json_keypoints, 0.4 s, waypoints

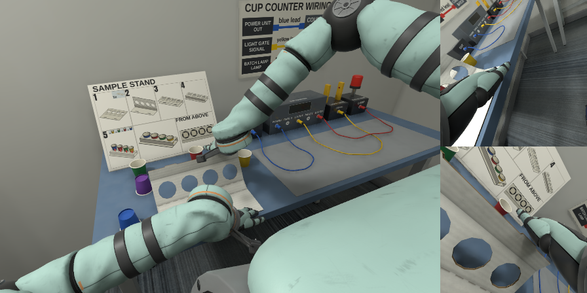R 556 -8 64, 13 -9 -99, 98 -15 14, 24, tips 47 87 63, 22 118 85, 3 129 86. L 330 32 -3, -11 -5 -99, -69 72 4, 25, tips 46 -87 62, 22 -120 81, 4 -129 86. Base. Camera 53 185 444, 80 -31 -51, -38 -93 -4
{"right": {"points": [540.2, 2.9, 182.4, 534.3, -4.5, 60.7, 577.4, -10.9, 67.0], "thumb": [46.8, 87.0, 63.0], "index": [22.4, 117.9, 84.7], "middle": [3.2, 129.2, 85.6]}, "left": {"points": [343.9, 38.3, 115.6, 315.0, 47.8, -2.6, 345.9, 15.8, -4.3], "thumb": [46.5, -87.4, 62.5], "index": [22.2, -120.3, 81.2], "middle": [3.6, -128.8, 85.6]}, "base": [0.0, 0.0, 0.000]}

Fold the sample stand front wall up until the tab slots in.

{"right": {"points": [539.6, 2.6, 174.9, 533.6, -4.9, 53.3, 576.8, -11.3, 59.5], "thumb": [46.3, 86.8, 63.0], "index": [22.8, 120.3, 81.3]}, "left": {"points": [346.4, 36.7, 110.1, 319.5, 43.4, -7.5, 339.7, 22.4, -9.8], "thumb": [46.7, -87.8, 62.7], "index": [22.1, -120.3, 81.2], "middle": [2.1, -115.6, 97.8]}}
